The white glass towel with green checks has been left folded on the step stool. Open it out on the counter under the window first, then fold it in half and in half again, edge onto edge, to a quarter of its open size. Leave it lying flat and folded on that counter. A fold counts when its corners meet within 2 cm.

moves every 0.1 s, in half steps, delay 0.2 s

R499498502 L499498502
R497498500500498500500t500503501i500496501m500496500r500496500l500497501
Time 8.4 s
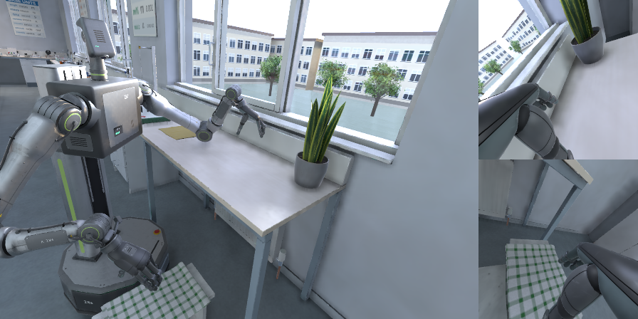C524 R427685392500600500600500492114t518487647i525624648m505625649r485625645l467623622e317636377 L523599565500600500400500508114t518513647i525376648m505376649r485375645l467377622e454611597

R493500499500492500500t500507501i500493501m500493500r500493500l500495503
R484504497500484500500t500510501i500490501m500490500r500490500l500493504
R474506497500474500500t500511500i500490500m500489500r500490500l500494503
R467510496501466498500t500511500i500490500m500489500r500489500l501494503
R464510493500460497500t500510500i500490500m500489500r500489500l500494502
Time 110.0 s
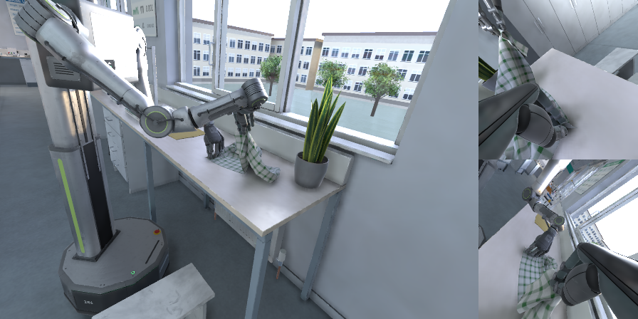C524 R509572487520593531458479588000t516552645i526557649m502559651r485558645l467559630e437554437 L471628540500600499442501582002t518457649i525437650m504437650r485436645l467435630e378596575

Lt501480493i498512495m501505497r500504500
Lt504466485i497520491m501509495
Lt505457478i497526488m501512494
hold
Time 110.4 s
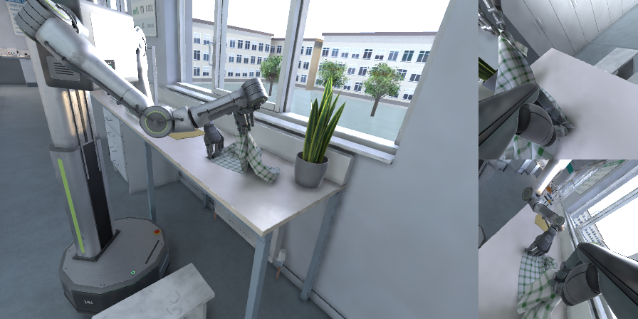C524 R509572487520593531458479588000t516552645i526557649m502559651r485558645l467559630e437554437 L470628540500600499442501582000t518456649i525439650m504438649r485442645l467440630e378596575

Li494525489
Lm502512494
Li496526488
Lt506457479
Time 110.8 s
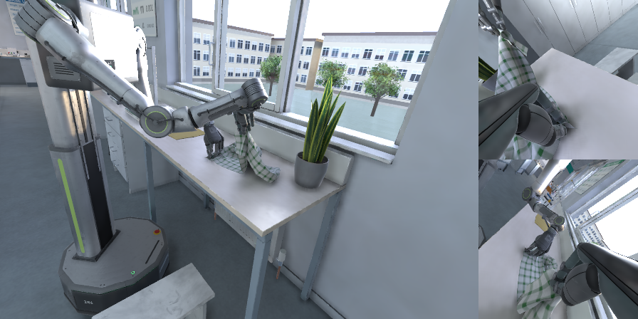C524 R509572487520593531458479588000t515552645i526557649m502559651r485558645l467559630e437554437 L470628540500600499442501582000t518455648i526439650m503439649r485443645l467440630e378596575

hold
hold
hold
hold
Lt505457478
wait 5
R494502498499504502500 L499500502
R491506492497510503500 L499498502
R484516484495520506500 L499496502
R481522476491528508500 L497494500
R475528471489534509500 L498492499
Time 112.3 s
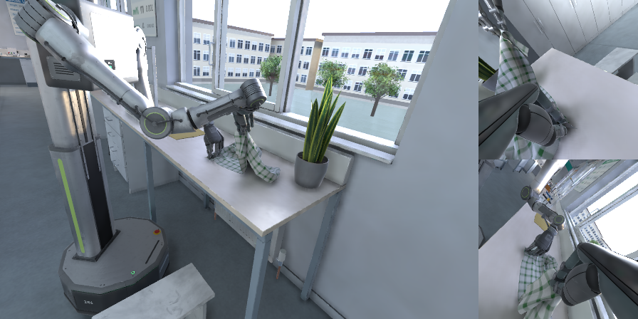C524 R509573486519594529462480590000t515552645i526557649m502559651r485558645l467559630e436555437 L470627540500600499442501582000t518455648i526439650m503440649r485443645l467440630e378596575

R472530468488538511500 L498490499
R472532468488540511500 L498488499
R473534467488540511500 L497486500
R474536468490540512500 L499486502
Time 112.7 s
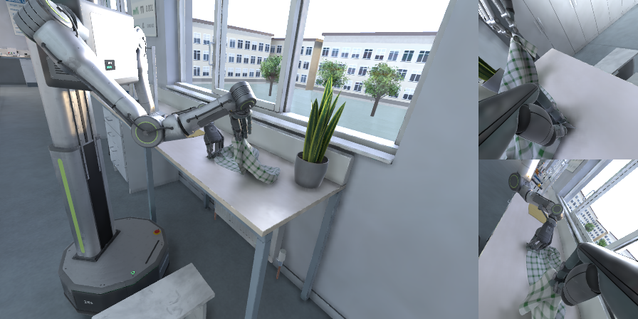C524 R505579480519596519483484597000t515552645i526557649m502559651r485558645l467559630e430562435 L470626540500600499442501582000t518455648i526439650m503440649r485443645l467440630e379596575

R474538468490540515500 L500486500
R475542471490540515500 L500486500
R475546471493540515500 L498486499m503512494
R473548473493538515500 L497486500
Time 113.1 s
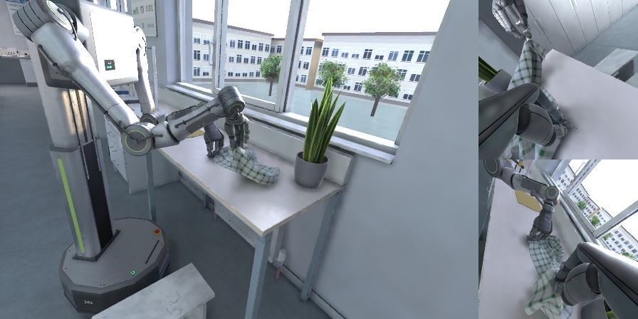C524 R500586474514599508508490599000t515552645i526557649m502559651r485558645l467559630e422570433 L470624540500600499442501582000t518455648i526439650m503440649r485443645l467440630e379596575

R475548474494538516500 L497486500
R480550478496536515500 L499484502
R487550484497534513500 L499484502
R498552496498530509500 L497482503m499514493
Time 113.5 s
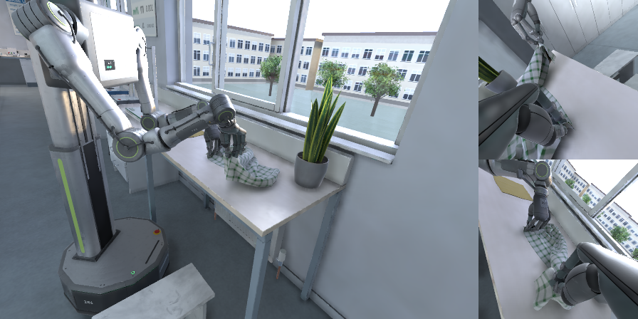C524 R496594469505600502532496595000t515553645i526557649m502559651r485558645l467559630e414575433 L470622540500600499442501582000t518455648i527439650m506439650r485443645l467440630e380596575

R511552509498524506500 L497482503
R520552517499520502500 L496482505
R525550523498516499500 L498480506
R528548526498512499500 L498480506t505456478
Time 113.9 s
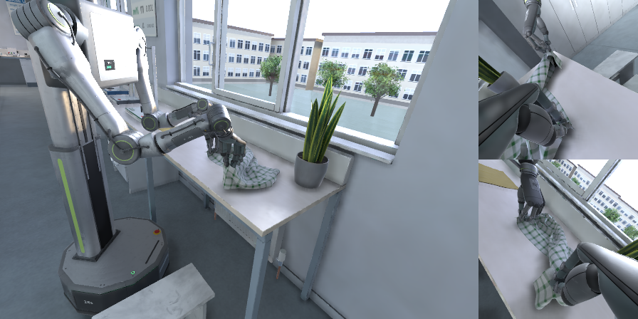C524 R496604468500600501549500587000t515553645i526557649m502559651r485558645l467559630e410579435 L470619540500600499442501582000t518455648i526439650m502441649r485443645l467440630e381596575

R528546526498510499500 L496478505
R529544527500508497500 L495478506
R529542527500508497500 L495476506
R529540527500506497500 L496478507
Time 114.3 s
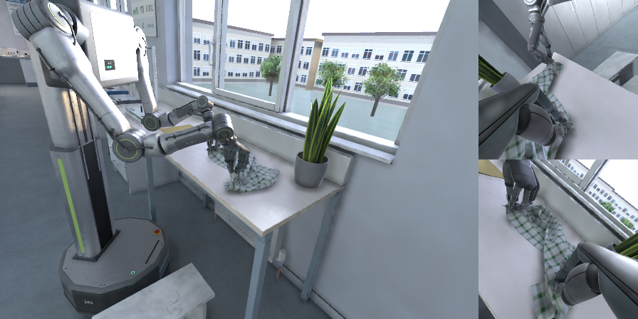C524 R501613472499600500555501583000t515553645i526557649m502559651r485558645l467559630e410579440 L470616541500600499442501582000t518454648i526439650m502442649r485443645l467440630e382595577

R529538527500506497500 L498480506
R529536527 L498480506
R528532526 L496480505
R526524525500502500500 L497484503
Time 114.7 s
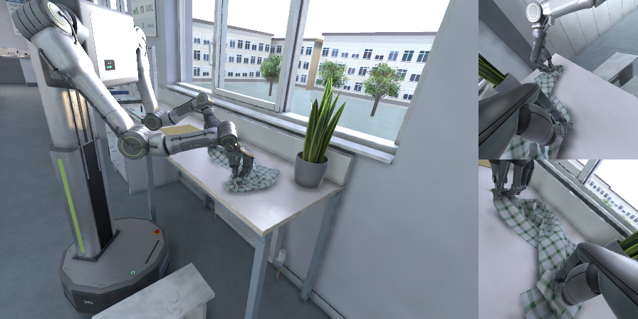C524 R507621477500600500559500581000t515553645i526557649m502559651r485558645l467559630e412578445 L470612542500600499442501582000t518454648i526439650m502441649r485443645l467440630e383595578

R523520522 L497486503
R520514517 L497488503
R512510510
R505504507 L497494500
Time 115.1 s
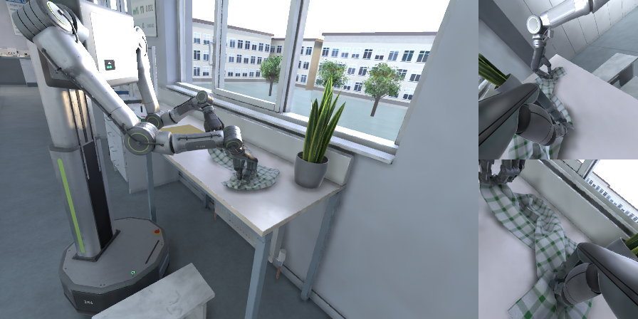C524 R512626482499600500560501580000t515553645i526557649m502559651r485558645l467559630e416575448 L470610543500600499442501582000t518454648i526439650m502441649r485443645l467440630e385595580

R500500503
hold
hold
hold
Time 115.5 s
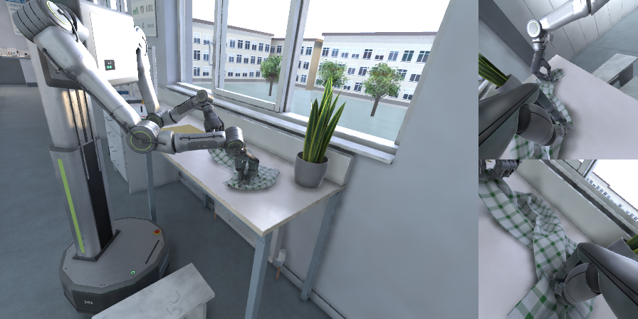C524 R514627483500600500560500580000t515553645i526557649m502559651r485558645l467559630e418574449 L470609543500600499442501582000t518454648i526439650m502441649r485443645l467440630e385595580

Rt507530485i497479490
Rt505519491i498493497m503494495r499505500l499506500
Rt503496500i500510501m503509498r499514501l498515501
Rt502479503i500521501m502520499r498524502l499521501
Rt502475504i501522500m501520499r501515500l500514500
Rt502475503i500521499m502518499r501509499l501507499
Rt501489501i499515499m502511499r501504498l501506499
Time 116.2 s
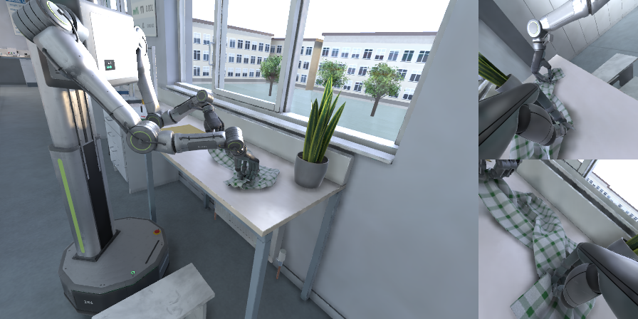C524 R514627483500600500560500580009t517543647i525569649m504572649r484575646l466577631e418574449 L470609543500600499442501582000t518454648i526439650m502441649r485443645l467440630e385595580

Rt500499499i499510498m502507499
Ri499506499m501503500
Rt500512498i500501500m500501500
Rt501522495i500491500m499495500
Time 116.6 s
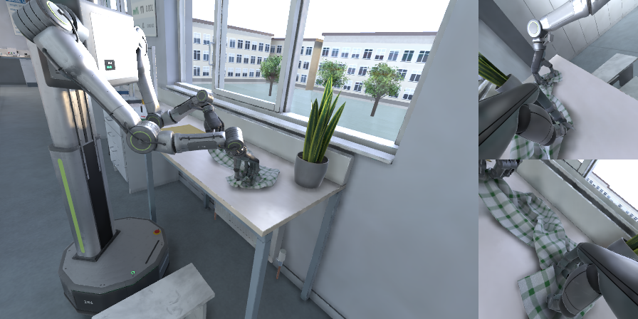C524 R513627483500600500560500580041t518528648i525587647m506587648r485581644l467584630e418574449 L470609543500600499442501582000t518454648i526439650m502441649r485443645l467440630e385595580

Rt503534489i500483498m499491498
Rt504535486i500480496m500489498
Rt502520491i500487497m500493498r500499500l500499500
Rt500506499i500493499m500496500r500498500l500497500
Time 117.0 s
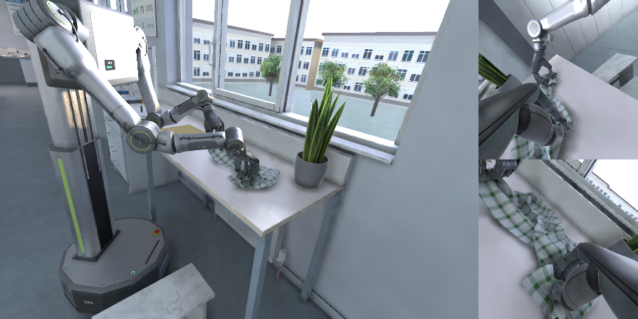C524 R514627483500600500560500580007t520554641i525577647m505581647r485582644l467584630e418574449 L470609543500600499442501582000t518454648i526439650m502441649r485443645l467440630e385595580

Rt499498502i499496500m500497500r500497500
R497498497t499493503i499499500m500498500r500497500l501497500
R497490497t499493503m500499500r500496500l501497500
R497476500t499493503i500501501l500497500
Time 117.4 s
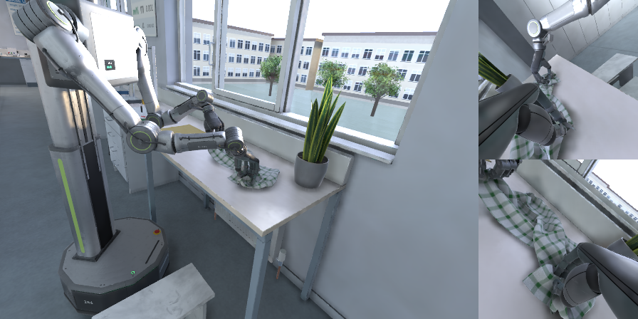C524 R514627483500600500560500580005t519555642i525576648m505580648r485579644l467582630e418574449 L470609543500600499442501582000t518454648i526439650m502441649r485443645l467440630e385595580

R497460500t499493503i500502501m500500501
R493450499500502500500t500494502i501503501m500501501
R476454491501510498500t500495502
R460468482501520498500
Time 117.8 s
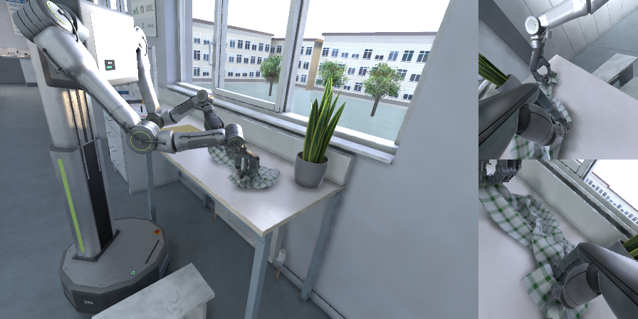C524 R513622483500600500560500580014t518546646i524577648m505580648r485576644l467579630e418574449 L470609543500600499442501582000t518454648i526439650m502441649r485443645l467440630e385595580

R442484475501528498500t500498501
R437496473501530498500t500490501i500499501m500498501r500503500l500503500
R445512478501526498500t500488500i500502500m500501500r500506500l500506500
R462524486500518500500i500502500
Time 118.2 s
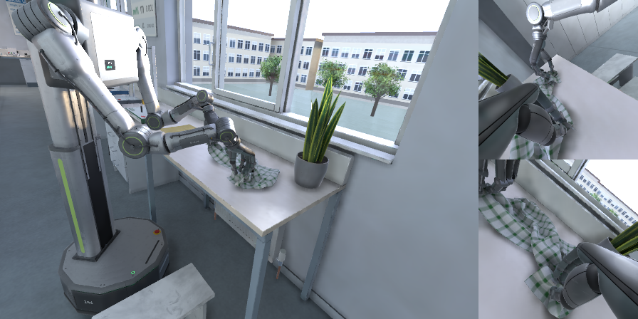C524 R507617479501600501569499572020t518542648i525579649m505580649r485576644l467579630e411579449 L470609543500600499442501582000t518454648i526439650m502441649r485443645l467440630e385595580

R480528493t500495500
R491524498
hold
R497506500
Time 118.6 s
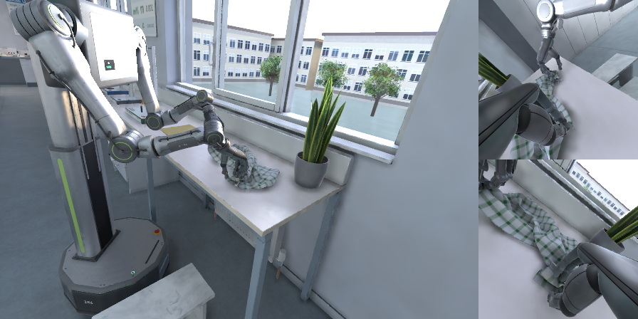C524 R501621477502600501576498565032t518531648i525581649m505581649r485582644l467584630e401585450 L470609543500600499442501582000t518454648i526439650m502441649r485443645l467440630e385595580

hold
hold
R498498499
hold
hold
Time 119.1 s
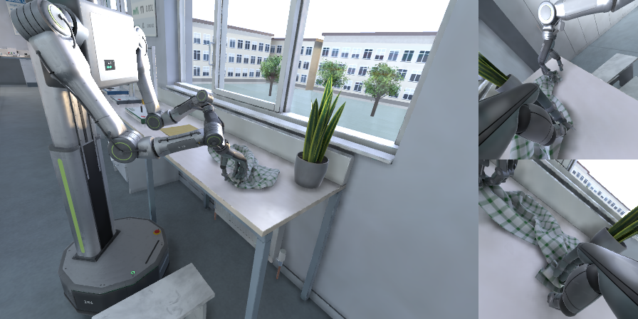C524 R501623477501600501576498565033t518530648i525581649m505581649r485582644l467584630e400585450 L470609543500600499442501582000t518454648i526439650m502441649r485443645l467440630e385595580

R500498500
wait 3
R502496501t500498500i500503500m500502500r500502500l500502500
R503494505t500494500i500506500m500506500r500506500l500505500
R509492511t500491500i500509500m500509500r500509500l500509500
R513490513t500490500i500509500m500509500r500509500l501509500
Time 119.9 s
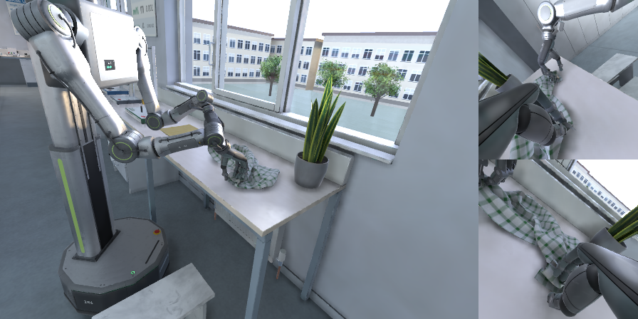C524 R501622477501600501576499565035t518529648i525582649m505582649r485583644l467585630e400585450 L470609543500600499442501582000t518454648i526438650m502441649r485443645l467440630e385595580

R514488514
R513486516
R512482517
R512480517
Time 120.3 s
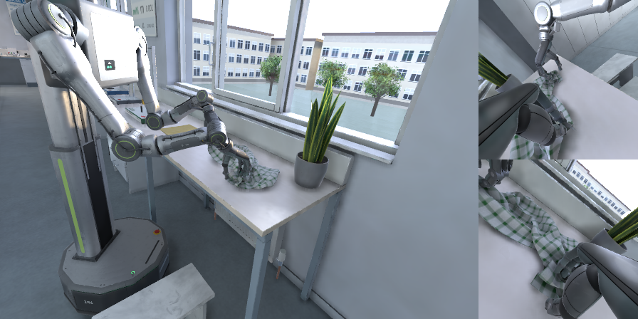C524 R504621479501600501576499565055t518519648i525592649m505592649r485593644l468595630e403583451 L470609543500600499442501582000t518454648i526438650m502441649r485443645l467440630e385595580

R510478516
R508478515
R507478514
R505482509
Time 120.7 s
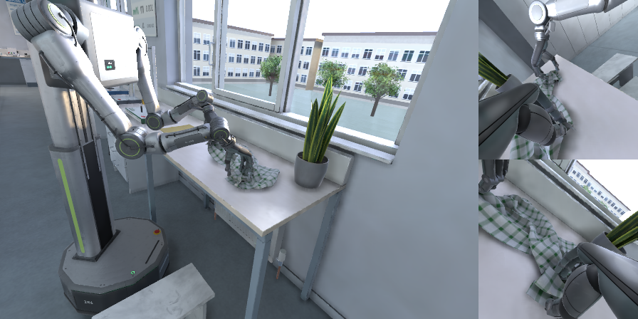C524 R506618482501600501576499565056t518519648i525592649m505592649r485593644l468595630e406582453 L470609543500600499442501582000t518454648i526438650m502441649r485443645l467440630e385595580

hold
hold
hold
R493498499506500492500t500503500i500499500m500499500r500499500
